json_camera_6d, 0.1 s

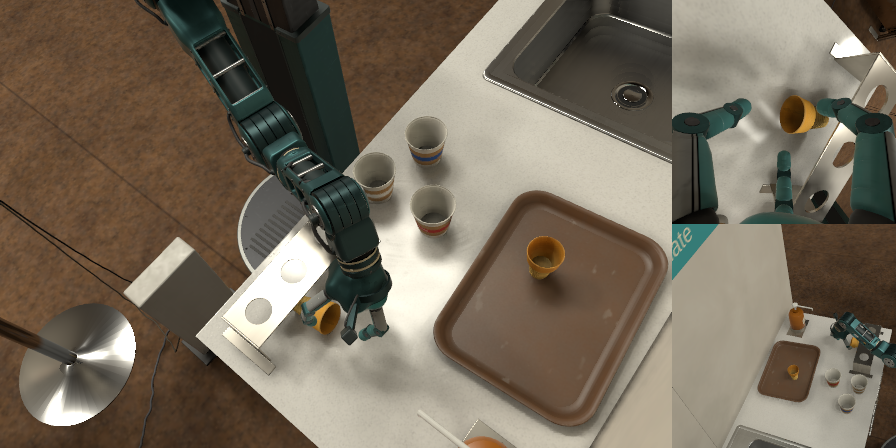R 9 145 905, -21 54 82, -74 -63 22, 84, tips 0 -50 153, 44 25 152, -43 25 152. Camera 1830, -17 -48 -86
{"arm": {"position": [0.009, 0.145, 0.905], "rotation": [-0.638, 0.556, -0.533, -0.740, -0.634, 0.225], "gripper": 0.084, "thumb": [0.000, -0.050, 0.153], "index": [0.044, 0.025, 0.152], "middle": [-0.043, 0.025, 0.152]}}

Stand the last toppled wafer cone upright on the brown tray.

{"arm": {"position": [0.006, 0.154, 0.919], "rotation": [-0.611, 0.533, -0.585, -0.755, -0.615, 0.229], "gripper": 0.085, "thumb": [0.000, -0.051, 0.153], "index": [0.044, 0.025, 0.152], "middle": [-0.044, 0.025, 0.152]}}
